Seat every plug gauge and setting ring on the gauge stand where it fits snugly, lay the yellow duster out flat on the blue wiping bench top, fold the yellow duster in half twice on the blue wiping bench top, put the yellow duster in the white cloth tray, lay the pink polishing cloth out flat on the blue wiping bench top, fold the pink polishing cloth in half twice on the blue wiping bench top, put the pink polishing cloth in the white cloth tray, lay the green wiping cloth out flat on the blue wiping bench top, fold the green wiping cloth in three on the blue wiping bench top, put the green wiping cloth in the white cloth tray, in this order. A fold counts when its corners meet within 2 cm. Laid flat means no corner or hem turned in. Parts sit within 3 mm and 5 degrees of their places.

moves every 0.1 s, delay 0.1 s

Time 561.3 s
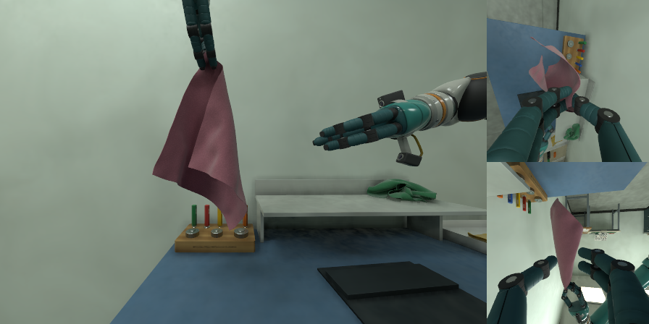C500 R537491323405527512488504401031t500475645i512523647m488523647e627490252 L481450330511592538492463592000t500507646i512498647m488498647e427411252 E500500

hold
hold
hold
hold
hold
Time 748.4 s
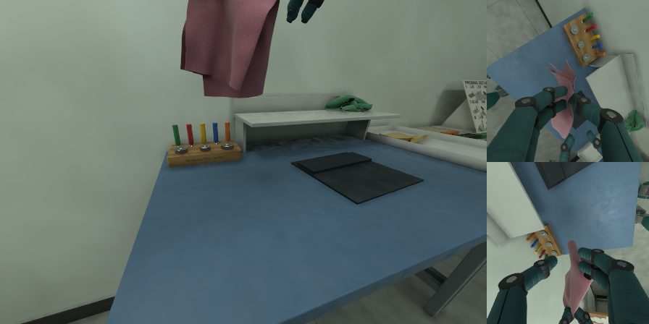C524 R524473331462591519500520402031t500475645i512523647m488523647e601437272 L488464329507595530536470588000t500509645i512492647m488493647e421429277 E500524

R509501499498498509500 L498494499502518505500
R508501498498498509500 L498495499502518505500
R508502497498499509500 L499495499502518506500
R509502498499499509500 L500495500502518506500
R509502498499498509500 L500495499502518506500
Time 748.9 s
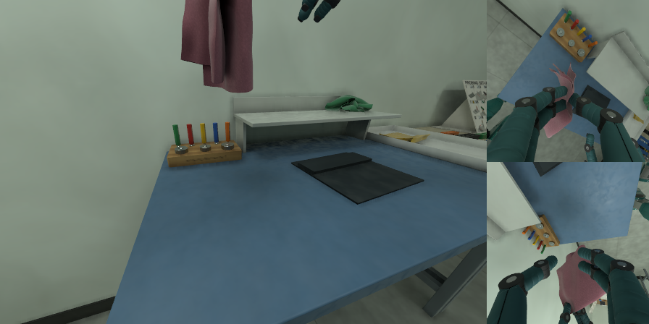C524 R529473330447583515499518402031t500475645i512523647m488523647e609443268 L488461329507595531566472570000t500509645i512492647m488493647e421429277 E500524

R509501499498498509500 L499495499502518506500
R509502500498499508500 L499495499502518506500e499496497
R508502500498499509500 L499495499502518505500
R508501499498499509500 L499495499502517505500
R509501498498499509500 L499496500502517506500
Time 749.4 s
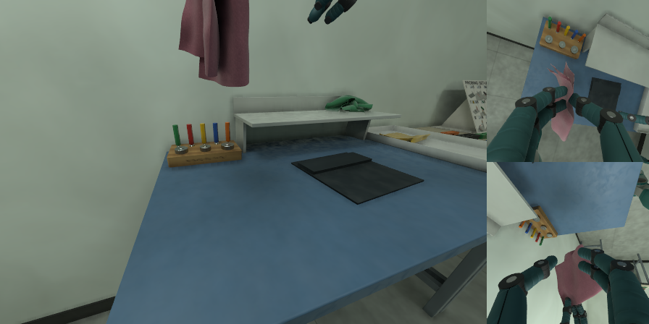C524 R533474329435575512499515401031t500475645i512523647m488523647e614448266 L487459328508594532586477546000t500509645i512492647m488493647e421428276 E500524

R509501498499498509500 L500495500502518506500
R508502499499498509500 L500495500502518506500
R508502499498499508500 L499495500502518506500
R508502499498499508500 L498495499501518505500
R507502500499499509500 L498495499501518505500
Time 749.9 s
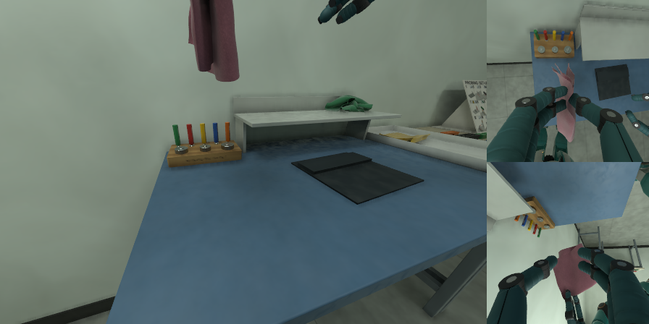C524 R537474329422562508499511401031t500475645i512523647m488523647e620455262 L487456328509594532599488510000t500509645i512492647m488493647e420428276 E500524

R505502500499499509500 L499496499502518506500
R504502499498499508500 L500497500502518506500
R502502499498499508500 L499498500502517506500
R501502500499499508500 L499498499502517506500
R500503500499499507500 L500497499502518507500
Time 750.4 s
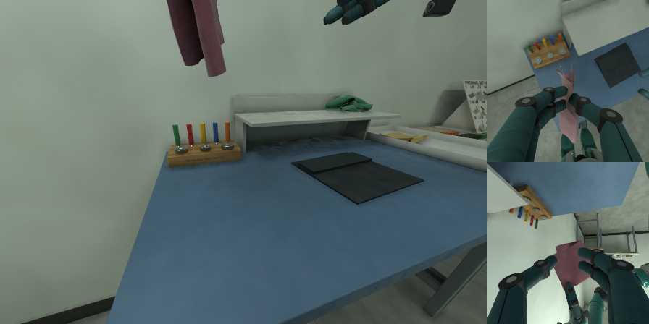C524 R539475328414551505500509400031t500475645i512523647m488523647e622459260 L486455328509594533598498480000t500509645i512492647m488493647e420428276 E500524

R500502499499500507500 L500496499502518507500
R500502499498500507500 L499497499502518506500
R501502499499499508500 L498497499502518506500
R500503499499499508500 L498497500502518506500
R500504499498500507500 L499497500502517506500
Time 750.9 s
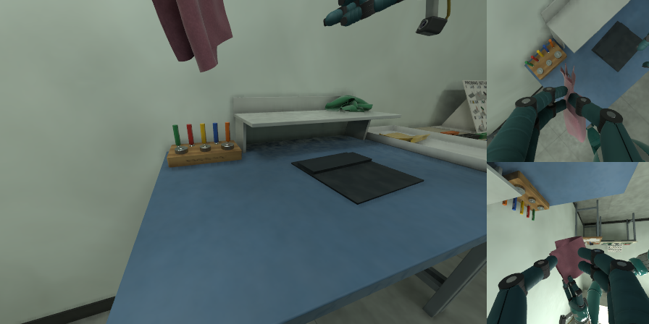C524 R539476328407538503499507400031t500475645i512523647m488523647e624466259 L486453327509594533583511446000t500509645i512492647m488493647e420428276 E500524

R500503499498500507500 L500497500502517507500
R499502500499499508500 L500497500502518507500
R499503500499499508500 L500497500501518506500
R500503500499500507500 L500498500501517506500
R501502500499500507500 L500498499502517506500
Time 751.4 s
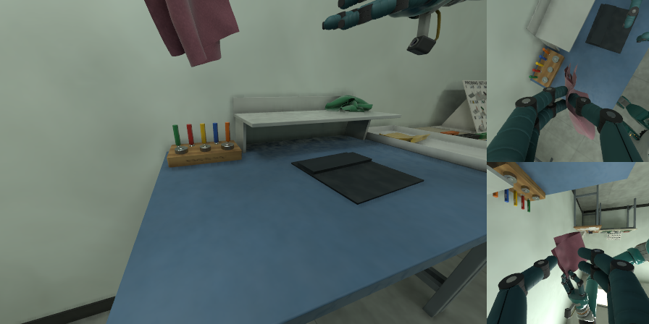C524 R538477328403525502499504400031t500475645i512523647m488523647e625471259 L485451327509594533560522423000t500509645i512492647m488493647e421429276 E500524

R500502500499499507500 L500497499502518507500
R500502500498499508500 L500498499502518507500
R500502500498500508500 L500498499502518506500
R500503500499500507500e501508498 L499498500502517506500
R500502499499500507500 L498497499502517506500
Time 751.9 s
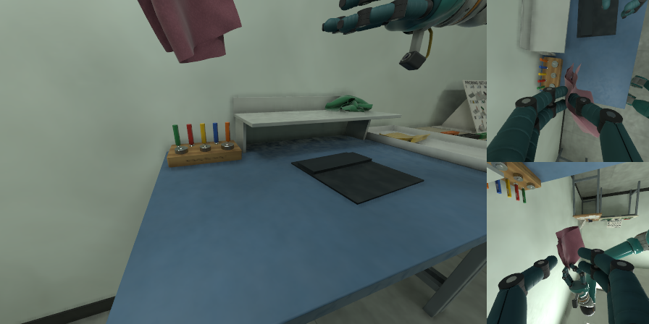C524 R538478327401511500500502400031t500475645i512523647m488523647e625477258 L485450327509594534528531409000t500508645i512492647m488493647e421429276 E500524

R501502499499500507500 L499498498501515505500
R500501499499500505500 L500498499501511504500
R500501500499500503500 L500499500501507503500
hold
R500501500 L500500500500501500500
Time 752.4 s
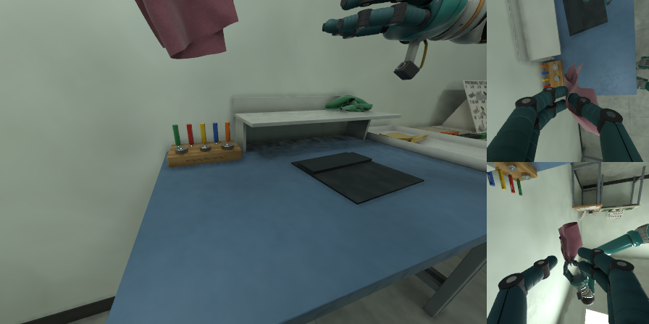C524 R539478327400503500500500400031t500475645i512523647m488523647e625480258 L485449327509593535509534406000t500508645i512492647m488493647e421429276 E500524

hold
hold
hold
E500498
E500481
E500453
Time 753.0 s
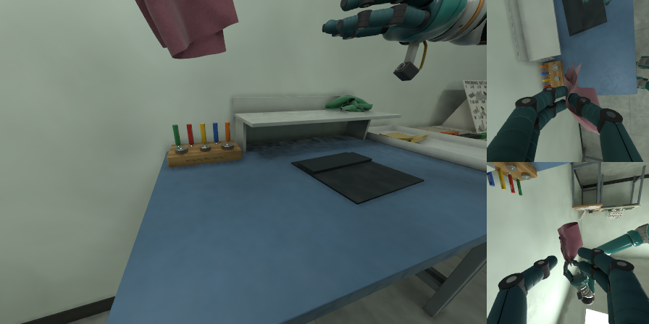C524 R539478327400503500500500400031t500475645i512523647m488523647e625480258 L485449327509593534509534406000t500508645i512492647m488493647e421429276 E500524

E500426
E500414
E500424
hold
hold
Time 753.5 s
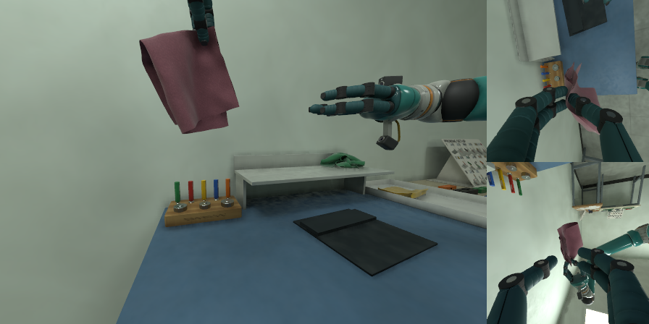C507 R535480327400503500500500400031t500475645i512523647m488523647e622482258 L482451326509593534509534406000t500508645i512492647m488493647e418431276 E500505

hold
hold
hold
hold
hold
R496501499501501502500t500505500i500495500m500494500
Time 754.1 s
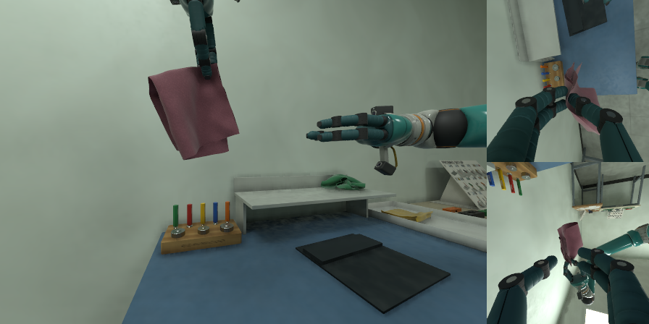C500 R536483328400503499501500400031t500475645i512523647m488523647e623485259 L482454327509593535510534406000t500508645i512492647m488493647e418434276 E500500

R492502498501502505500
R486505497501504508500t500505500i500495500
R480506496502507511500t500505500i500495500m500495500
R477507496503508513500t500502499i500498499m500498499
R477508495502507513500t500507498i500494498m500494498
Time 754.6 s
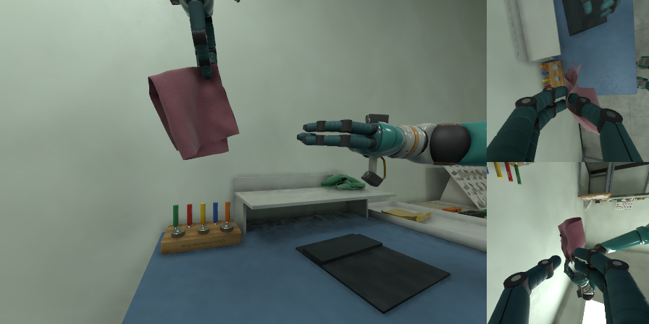C500 R528485327401490507493502400017t500482645i512517647m488516647e623492258 L482454327509593534510534406000t500508645i512492647m488493647e418434276 E500500

R477508495502507513500t500502499i500498499m500498499
R477507496502508514500t500506499i500495499m500495499
R477507496502508514500t500509497i500492498m500492498
R477507496502508513500t500500501i500500501m500500501
R476505497502507511500t500495502i500504501m500504501
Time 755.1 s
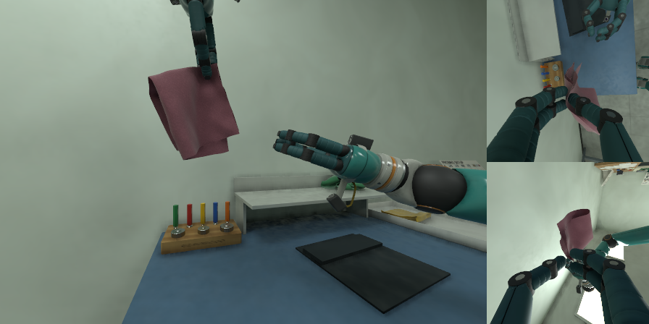C500 R515489325409463521477502403001t500491643i512509645m488509645e614518254 L482454327509593534510534406000t500508645i512492647m488493647e418434276 E500500

R475501499502506510500i500506502m500506502
R476495503
R478492505500501503500
R484492504
R490496503
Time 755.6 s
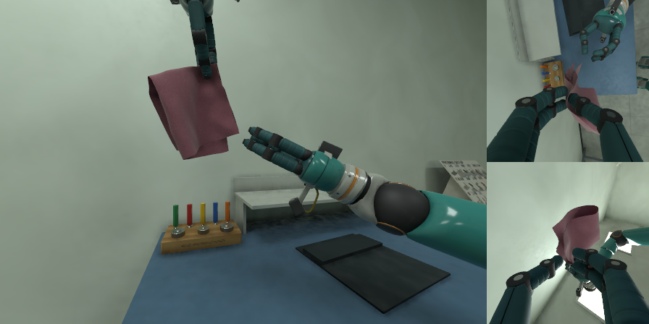C500 R504487326415454525471501404013t500484645i512515647m488515647e604527256 L482454327509593535510534406000t500508645i512492647m488493647e418434276 E500500

R495498501
hold
R500500500
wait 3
R497499501
R493497502
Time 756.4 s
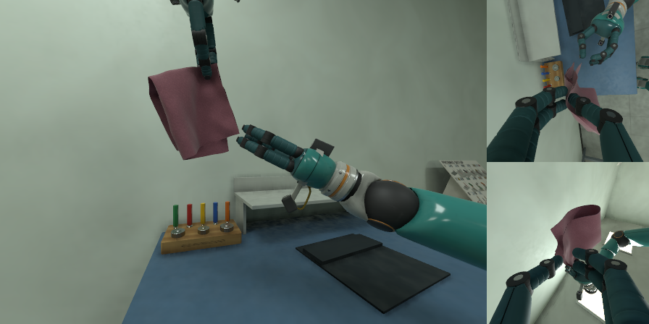C500 R502486326415454525471501404014t500484645i512515647m488515647e602527258 L482454327509593535510534406000t500508645i512492647m488493647e418434276 E500500

R491496502
R490495503
R490495503
R489494504
R489494504
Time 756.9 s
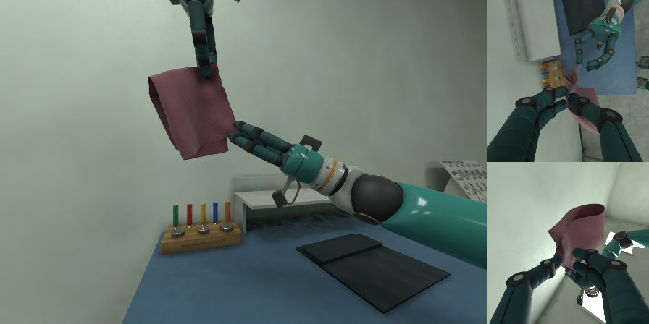C500 R498484328415454525471501404014t500484645i512515647m488515647e599526261 L482454327509593535510534406000t500508645i512492647m488493647e418434276 E500500

R489494504
R491495503
R493496503
R496498502
hold
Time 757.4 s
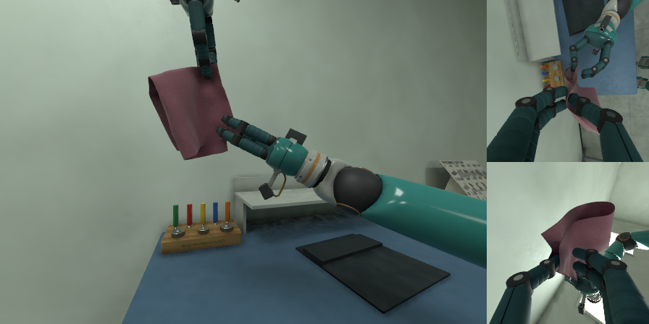C500 R492481329415454525471501404014t500484645i512515647m488515647e595525265 L482454327509593535510534406000t500508645i512492647m488493647e418434276 E500500

hold
hold
R502500501t500504500i500496500m500496500
R503501501i500495500m500495500
Rt500504500i500495500m500495500
Rt500504500i500495500m500495500
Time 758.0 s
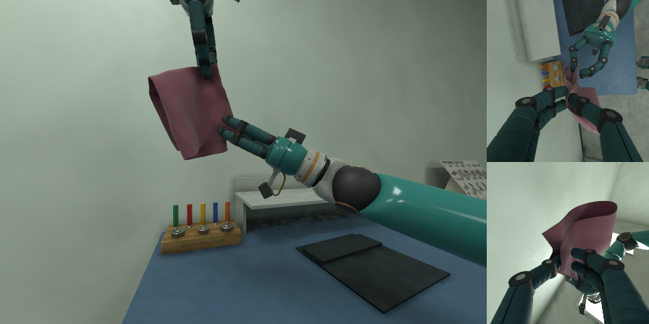C500 R493481330415454525471501404007t500487645i512512647m488511647e595525265 L482454327509593535510534406000t500508645i512492647m488493647e418434276 E500500

Rt500504500i500495500m500495500
Rt500504500i500495500m500495500
Rt500504500i500495500m500494500
Rt500504500i500495500m500494500
Rt500505500i500494500m500495500
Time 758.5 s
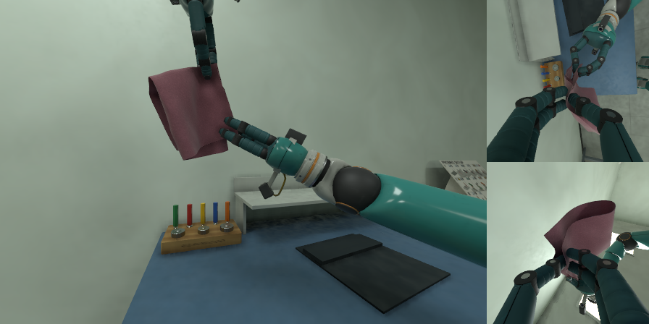C500 R493481330415454525471501404000t500492646i512505647m488505647e595525265 L482454327509593535510534406000t500508645i512492647m488493647e418434276 E500500

hold
Rt500503499i500497499
Rt500509496i500492496m500491496
Rt500515493i500488494m500487494
Rt500518490i500486492m500485492
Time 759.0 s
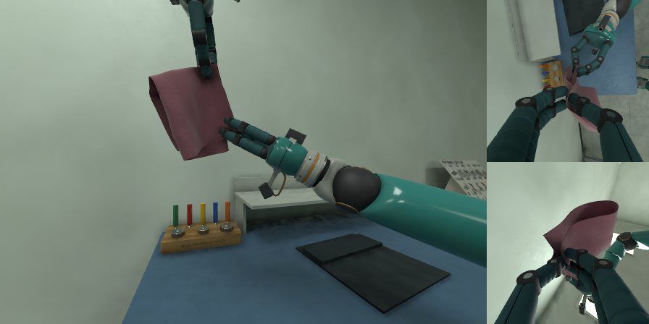C500 R493481330415454525471501404000t500493647i512502647m488503648e595525265 L482454327509593535510534406000t500508645i512492647m488493647e418434276 E500500

Ri500486493
Rt500517491
Lt500492496i500506497m500506497
Lt500504499i500496499m500495499
Lt500512500i500489500m500487500
Lt500514500i500487500m500486500
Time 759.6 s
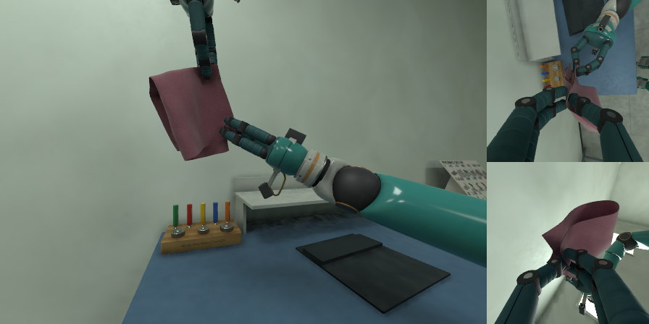C500 R493481330415454525471501404000t500494646i512502647m488502647e595525265 L482454327509593534510534406000t500509645i512491646m488493646e418434276 E500500

Lt500510501i500490501m500489501
Li500496500m500495500
Li500499500
L499500500
L495498500499499499500
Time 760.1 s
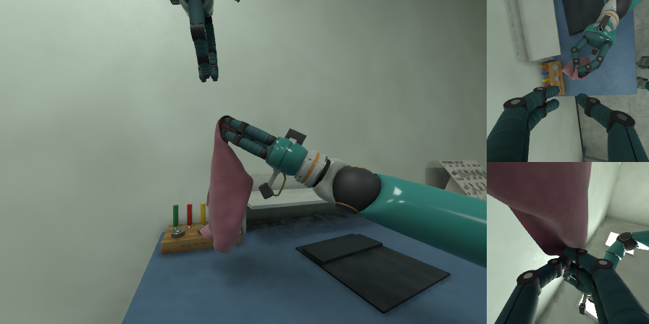C500 R493481330415454525471501404000t500494646i512502647m488502647e595525265 L482454327509593535510534406025t500522645i512480646m488479646e418434276 E500500

L490497501499497497500
R500498500 L481494501498495495500e484499493
R500497500 L473491501497493493500
R500496500500501498500 L469491500496490491500
R501496500500501495500 L470494500495487490500
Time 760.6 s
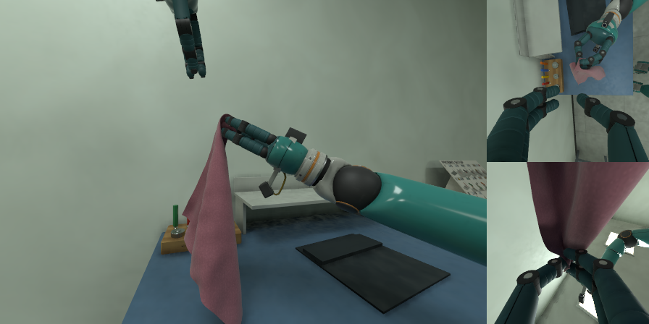C500 R493480330415454525471501404000t500494646i512502647m488502647e595524265 L475451327513594533518530406025t500522645i512480646m488479646e412434273 E500500

R503494500500500492500 L477498500494486491500
R504493501500500490500 L483501500494485492500
R504493501500500489500 L487504500494484492500
R504493501499501489500 L488504500494484492500
R504492501499501488500 L488504500494484492500
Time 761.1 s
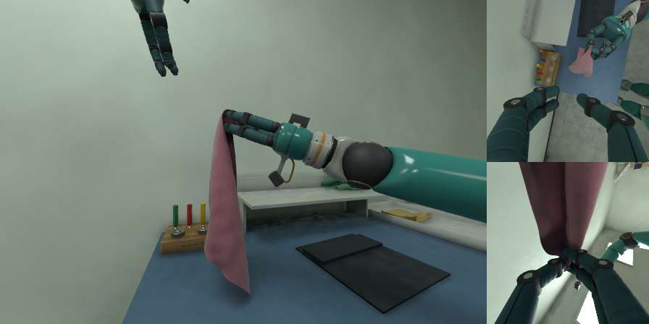C500 R494478330409467526471505404000t500494646i512502647m488502647e603512268 L463451327521594528547515413025t500522645i512480646m488479646e403436270 E500500

R504492501500500488500 L488504500494484492500
R504491501500500488500 L489505500494485492500
R504492500499501488500 L489505501494485492500
R504491499499501488500 L489505501494484492500
R505492500500501488500 L489505500494484492500
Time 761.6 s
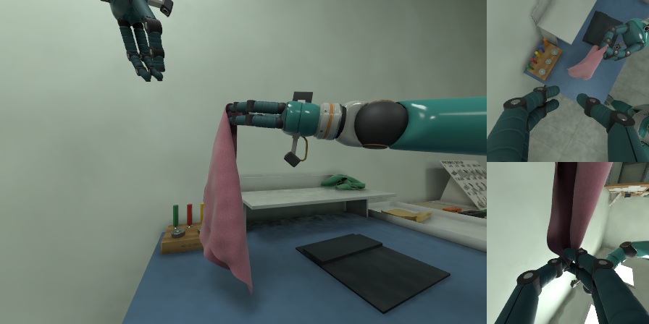C500 R496474331405487527471511405000t500494646i512501647m488502647e612489270 L457453327528593524571497430025t500522645i512480646m488479646e397439268 E500500

R504492500500500488500 L491505500494485492500
R503492501499500488500 L492505501493484492500
R503491501499501488500 L494505500492485493500
R502491501500501489500i500488494 L494506500492485493500
R502491500500500489500 L495508500491485493500
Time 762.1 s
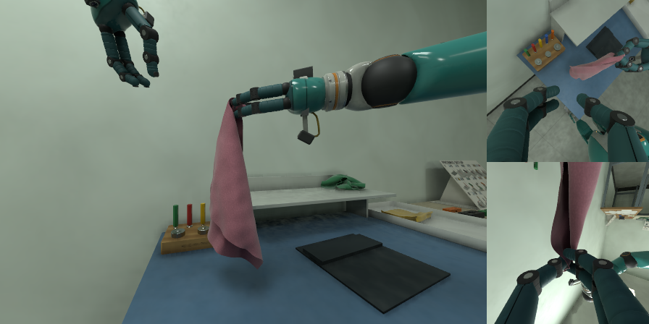C500 R498470331405509529473516405000t500494646i512501647m488502647e613464269 L453456327534591522587478455025t500522645i512480646m488479646e392442265 E500500

R501492500499500489500 L496508501491485494500e496501497
R501492500499501489500 L497508501491485494500
R500492500500501489500 L497507500491485494500
R500492500500501489500 L497507500490486493500
R500492500499501489500 L497507501490485493500
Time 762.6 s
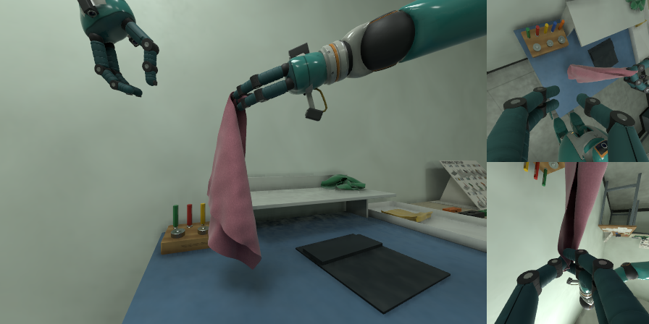C500 R499466331408527530476521405000t500494646i512501647m488502647e610445266 L451460327540590517592462486025t500522645i512480646m488479646e390444264 E500500

R500493500499501490500e486469492 L496508501491485494500
R500493500500500490500 L497507501491485494500
R500492500500500489500 L497507500491486494500
R500493500499501489500 L496509500490485494500
R500491500499501489500 L497507500490485493500
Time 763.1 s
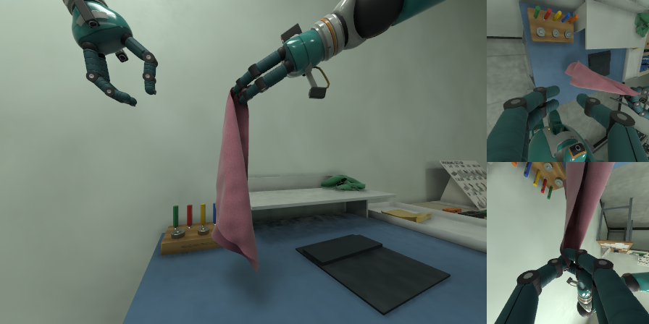C500 R499463331417546530480525405000t500494646i512501647m488502647e601428261 L449465327547587513585451521025t500522645i512480646m488479646e386447262 E500500

R500490500500501489500 L497507500491485493500
R500491500500501489500 L497507499491486494500
R500492499500501490500 L498507499491486494500
R500492499500501490500 L498508499490486494500
R499493499499500490500 L497507500491486494500
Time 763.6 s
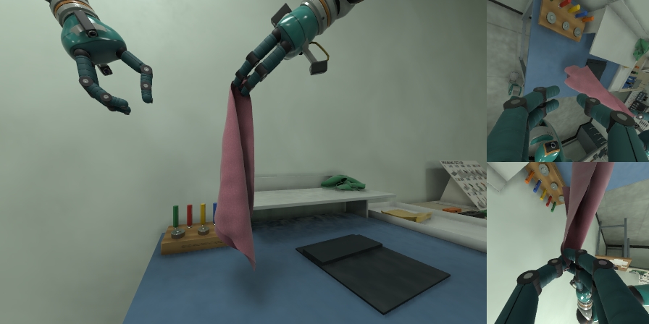C500 R500459331426560531483528405000t500494646i512501647m488502647e594420258 L448468327554584512570448549025t500522645i512480646m488479646e384449260 E500500

R499495499499500493500 L498505500494490495500
R500497500500500495500 L498504500496494497500
L499502500498497499500
hold
hold
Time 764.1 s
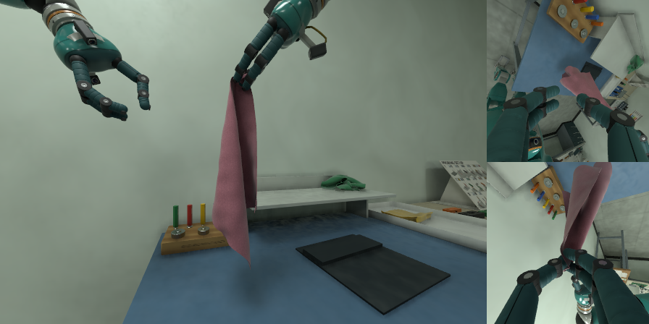C500 R500457331434569531486529405000t500494646i512501646m488502647e588415257 L447471327558581512557450565025t500522645i512480646m488479646e381450258 E500500

hold
hold
hold
hold
hold
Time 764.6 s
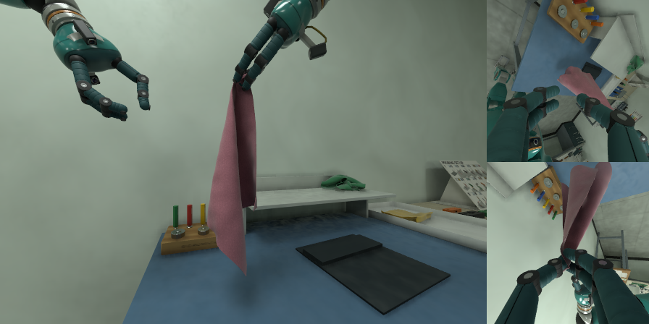C500 R500457331434569531486529405000t500494646i512501646m488502647e588415257 L447471327557581512557450565025t500522645i512480646m488479646e381450258 E500500

hold
hold
hold
hold
hold
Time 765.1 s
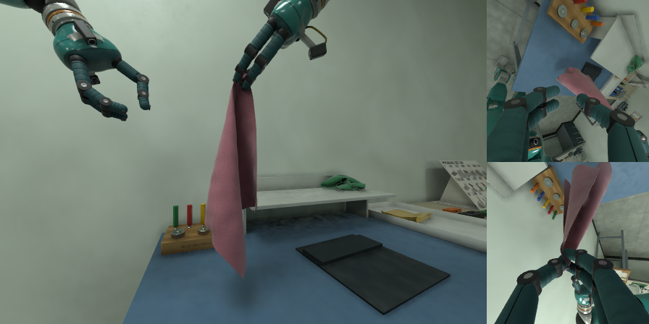C500 R500457331434569531486529405000t500494646i512501646m488502647e588415257 L447471327557581512557450565025t500522645i512480646m488479646e381450258 E500500

hold
hold
hold
hold
hold
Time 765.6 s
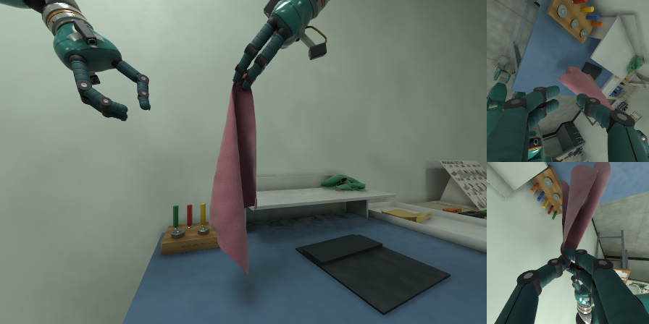C500 R500457331434568531486529405000t500494646i512501646m488502647e588415257 L447471327557581512557450565025t500522645i512480646m488479646e381450258 E500500

hold
hold
hold
hold
hold
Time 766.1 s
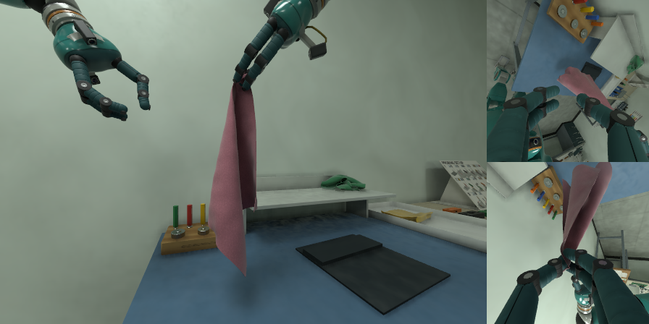C500 R500457331434568531486529405000t500494646i512501646m488502647e588415257 L447471327557581512557450565025t500522645i512480646m488479646e381450258 E500500

hold
hold
hold
hold
hold
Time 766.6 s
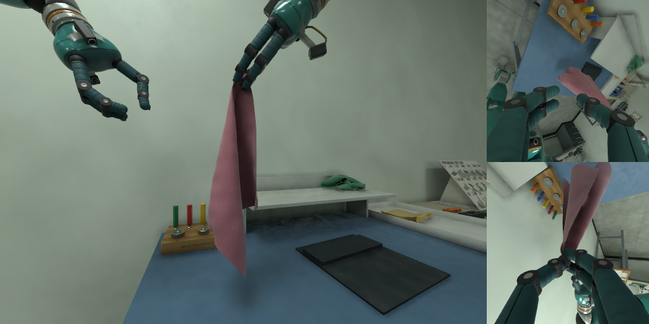C500 R500457331434568531486529405000t500494646i512501646m488502647e588415257 L447471327557581512557450565025t500522645i512480646m488479646e381450258 E500500

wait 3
R500499501501499499500 L500501499499499499500
R501499501503496497500 L500503499498499498500
R501498501505492494500 L499505499497498496500
R501497501507489491500 L498507499496497494500
R501496501508488490500 L497509499496497493500
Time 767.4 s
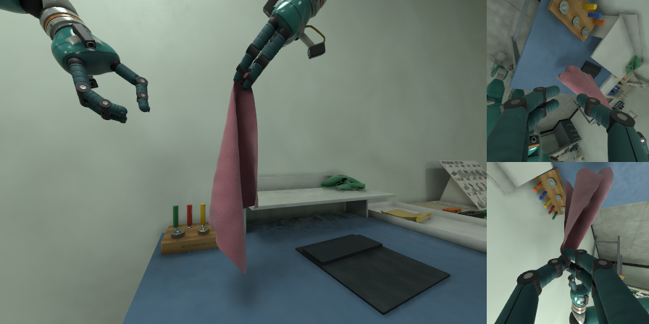C500 R500456331437572529499536407000t500494646i512501646m488502647e587415258 L446473326562578511552449569025t500522645i512480646m488479646e380452257 E500500

R500496501508488490500 L498510499496497493500
R500497501508487490500 L498510498496497493500
R500497500508487490500 L498509499495497493500
R501496500508487490500 L498509499495497493500
R500495500508487491500 L498509500496497493500
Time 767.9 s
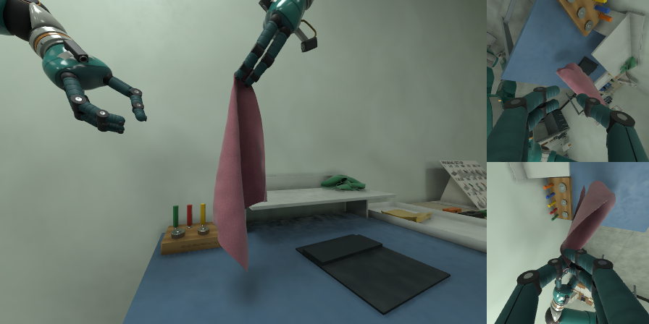C500 R501454331444579526528547416000t500494646i512500646m488502647e583415261 L446478326571570508541449575025t500522645i512480646m488479646e376457255 E500500

R500496500508487491500 L498509499496497493500
R501497500509488490500 L498508498495497493500
R501496500509488490500 L497508497495497493500
R501495500508487490500 L498508498495497493500e494504494
R501496501508487490500e491497500 L499509498495497492500
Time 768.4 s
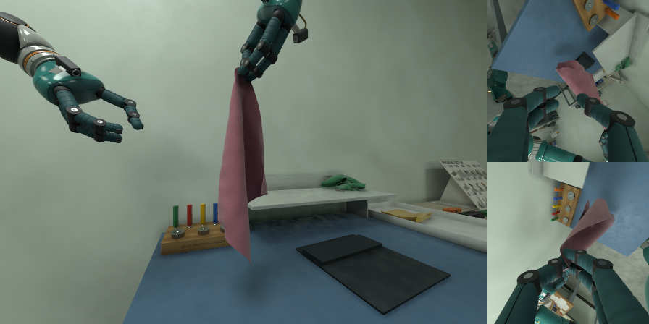C500 R501452331451583527552552432000t500495646i512500646m488502647e580415261 L445481325578562507531451581025t500522645i512480646m488479646e374460252 E500500

R501497502508487490500 L500510499495498492500
R500492500508486491500 L500506498495498492500
R501499501506487490500 L501511497494498492500
R502498501506487490500 L503511497494498491500
R502496501506486491500 L503509497494498491500
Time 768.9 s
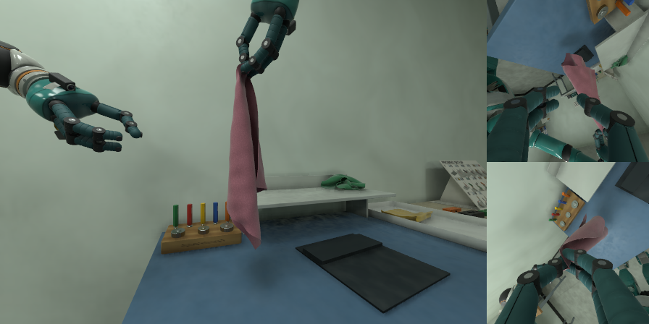C500 R502450332460588527575548455000t500495646i512500646m488502647e575414263 L445486324586550505521455587025t500522645i512480646m488479646e372462250 E500500

R501497501506486491500 L502509497493498491500
R501497501506486490500 L502509497493499491500
R501496500506486490500 L504510498494499491500
R502496500506486490500 L504510498494498491500
R502496500506486491500 L504510498493498491500
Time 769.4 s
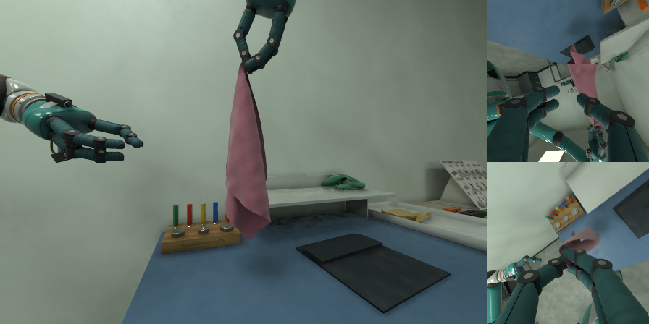C500 R503448332470591528592535485000t500495646i512499646m488502647e571413264 L447491322594534503510464593025t500522645i512480646m488479646e370469249 E500500

R501496500506486491500 L503510497493499492500
R501497500506486490500e492497499 L503510497494499492500
R501497500506485490500 L504510498494498491500
R501497500505485491500 L505509498494499491500
R501498500504485492500 L506510498495500492500
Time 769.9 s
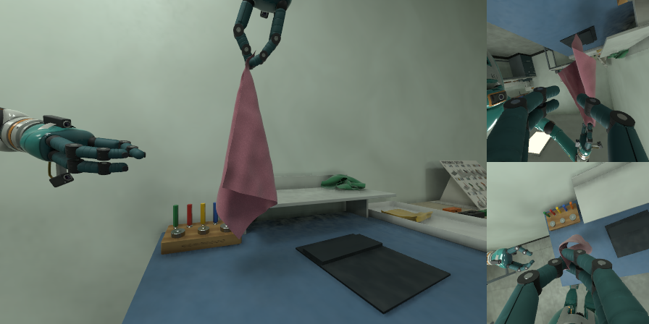C500 R504446332477592531597520512000t500495646i512499646m488502647e568413263 L449495321598520502503474596025t500522645i512480646m488479646e370474249 E500500

R501498501504485492500 L507509498495500492500
R500498501504484493500 L508508498496500492500
R500498501504484493500 L508508498496500492500
R501497500503484493500 L508510498496500492500
R501498500503484493500 L508510498496501492500
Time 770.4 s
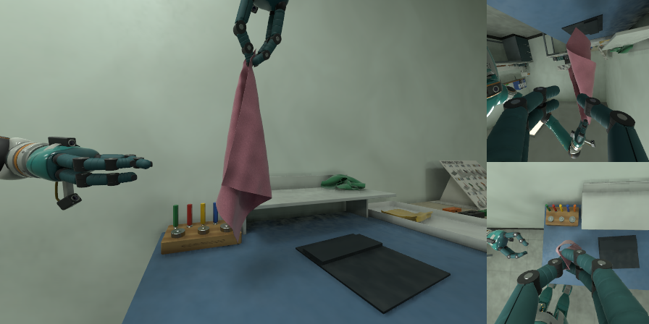C500 R504445333481593532591505540000t500495646i512499646m488502647e566414264 L453500320600505501500482598025t500522645i512480646m488479646e370481250 E500500

R501498501503484492500 L508509498496501492500
R501498501503484492500e496499499 L508508499496500492500
R501497500503484493500 L508508499496500492500
R501498499503484493500 L508509498496501492500
R501498499503485493500 L507508498497501492500
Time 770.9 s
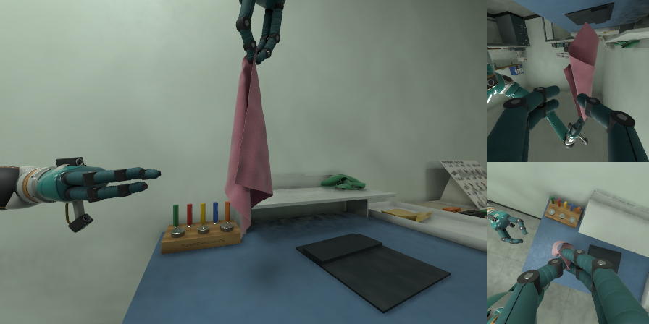C500 R505443333484594532575490565000t500495646i512499646m488502647e564414265 L458504319600490500499489599025t500522645i512480646m488479646e372490252 E500500

R501499500502488495500 L505506499497500494500
R500499500501492497500 L502504499498500496500
L501502499
hold
hold
